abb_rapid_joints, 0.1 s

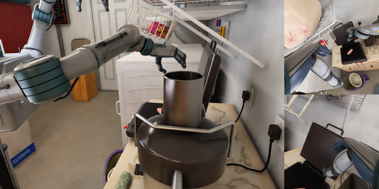R joints 104 29 92 84 31 71 -120, 714 -16 322, 42 26 -87, 90 -17 39, 62, tips 15 9 122, 21 86 123, 4 86 123, -13 87 119, -28 87 105. L joints 170 38 66 86 -18 -120 85, 407 146 560, 0 0 -100, -100 -3 0, 93, tips 15 10 122, 21 -103 119, 4 -105 123, -13 -106 119, -28 -102 98. Torso joints 762. Camera 490 -742 479, 12 93 -34, 99 -14 -3
T_ROB_R: MoveAbsJ [103.6,28.9,92.2,84.0,30.5,71.2,-120.3], vmax, fine, tool0;
T_ROB_R: g_MoveTo 62.1;
T_ROB_R: Set_thumb [15.4,9.2,121.6];
T_ROB_R: Set_index [21.1,86.3,122.9];
T_ROB_R: Set_middle [4.2,86.2,123.0];
T_ROB_R: Set_ring [-12.8,86.7,119.1];
T_ROB_R: Set_little [-27.8,87.2,104.9];
T_ROB_L: MoveAbsJ [169.7,38.3,65.7,86.4,-17.8,-120.2,85.3], vmax, fine, tool0;
T_ROB_L: g_MoveTo 93.1;
T_ROB_L: Set_thumb [15.0,9.7,122.0];
T_ROB_L: Set_index [21.3,-103.4,119.1];
T_ROB_L: Set_middle [4.0,-104.9,122.9];
T_ROB_L: Set_ring [-12.6,-105.6,119.4];
T_ROB_L: Set_little [-28.3,-101.5,98.4];
Set_torso [761.9];

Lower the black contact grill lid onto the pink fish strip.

T_ROB_R: MoveAbsJ [105.3,29.1,92.9,82.2,26.6,71.0,-114.2], vmax, fine, tool0;
T_ROB_R: g_MoveTo 62.3;
T_ROB_R: Set_thumb [15.4,8.9,121.6];
T_ROB_R: Set_index [21.1,86.2,122.9];
T_ROB_R: Set_middle [4.2,86.4,123.0];
T_ROB_R: Set_ring [-12.8,86.9,119.1];
T_ROB_R: Set_little [-27.9,87.4,105.0];
T_ROB_L: MoveAbsJ [169.7,38.2,65.7,86.3,-17.8,-120.2,85.2], vmax, fine, tool0;
